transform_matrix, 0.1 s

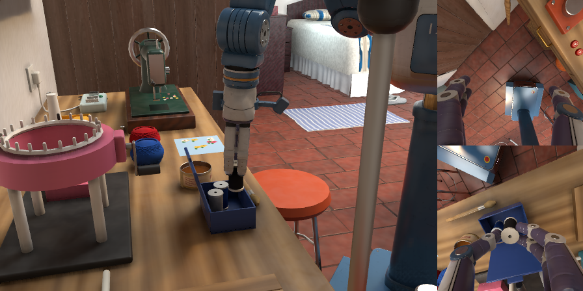R 538 -299 119, 1 -6 -100, 89 46 -2, 21, tips 0 -21 145, 12 18 146, -12 17 147. L 659 225 204, 0 0 -100, 0 -100 0, 126, tips 0 75 145, 12 -74 147, -12 -74 147. Camera 1126 38 424, -78 -50 -37, -53 85 -2
right matrix: -0.457 0.889 0.008 0.538 0.888 0.457 -0.056 -0.299 -0.053 -0.019 -0.998 0.119; gripper: 0.021; thumb: 0.000 -0.021 0.145; index: 0.012 0.018 0.146; middle: -0.012 0.017 0.147
left matrix: 1.000 0.000 -0.004 0.659 0.000 -1.000 0.000 0.225 -0.004 0.000 -1.000 0.204; gripper: 0.126; thumb: 0.000 0.075 0.145; index: 0.012 -0.074 0.147; middle: -0.012 -0.074 0.147

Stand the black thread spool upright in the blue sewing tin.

right matrix: -0.457 0.890 0.006 0.532 0.888 0.456 -0.058 -0.301 -0.055 -0.021 -0.998 0.115; gripper: 0.006; thumb: 0.000 -0.016 0.144; index: 0.012 0.014 0.146; middle: -0.012 0.011 0.145
left matrix: 1.000 0.000 -0.002 0.659 0.000 -1.000 0.000 0.225 -0.002 0.000 -1.000 0.204
